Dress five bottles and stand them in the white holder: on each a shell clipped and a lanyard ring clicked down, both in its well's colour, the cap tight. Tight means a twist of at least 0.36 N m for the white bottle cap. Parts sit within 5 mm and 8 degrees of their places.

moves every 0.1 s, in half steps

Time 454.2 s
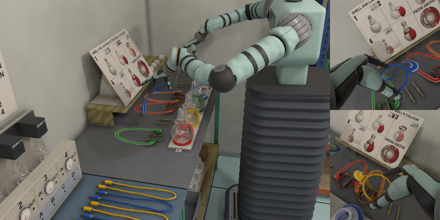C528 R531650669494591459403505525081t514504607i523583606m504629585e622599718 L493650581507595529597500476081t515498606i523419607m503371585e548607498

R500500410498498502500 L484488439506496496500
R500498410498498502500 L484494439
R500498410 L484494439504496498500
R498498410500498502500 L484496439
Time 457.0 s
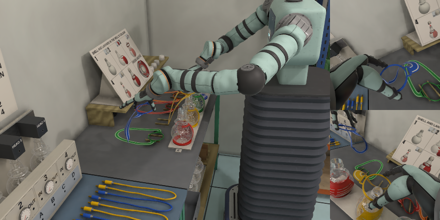C528 R525655587495592460401502517081t514504607i523583606m504629585e579629668 L478648529504593537599501487081t515498606i523419607m503371585e563598473

R504498506
hold
hold
hold
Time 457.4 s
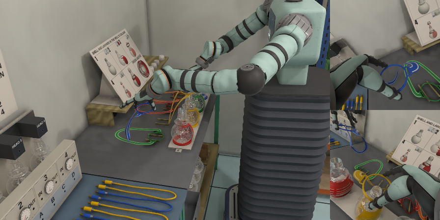C528 R525655587495592460401502517081t514504607i523583606m504629585e580629669 L478648530504593537599501487081t515498606i523419607m503371585e563598473

hold
hold
R502510502498500500500
R502524504
R502534504e508506506
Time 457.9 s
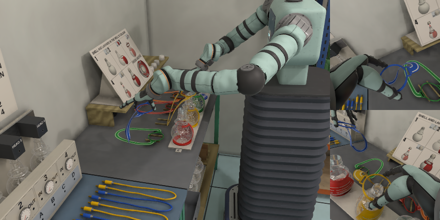C528 R525659587495591460401502517081t514504607i523583606m504629585e581630669 L478648530504593537599501487081t515498606i523419607m503371585e563598473

R502542504e508506504
R502546502
R502544502
R504536500
